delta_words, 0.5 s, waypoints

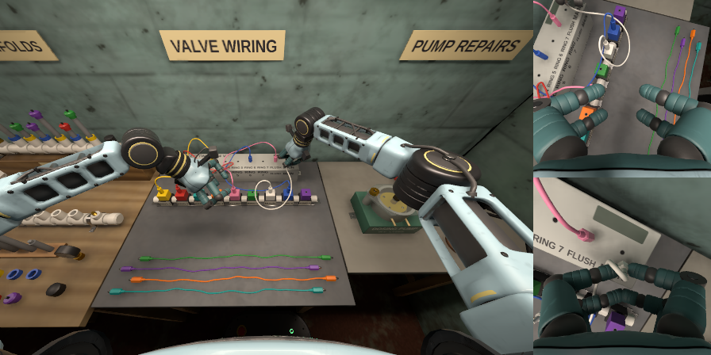R 101 492 514, -11 96 26, 89 -2 45, 6, tips 18 -9 106, 19 12 107, -19 5 106, -19 -4 106. L -116 401 307, 57 81 16, 27 0 -96, 38, tips 19 27 111, 19 -27 111, -19 -27 111, -19 27 111. Base. Head 0 49. Camera 590, 0 75 66, 100 0 0

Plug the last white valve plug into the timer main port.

R left 6 down 9 away 13 close 6t500515486i500477476m500480478r500520477 L right 0 open 1t500501500i500499500m500500500r500500500 B500500500
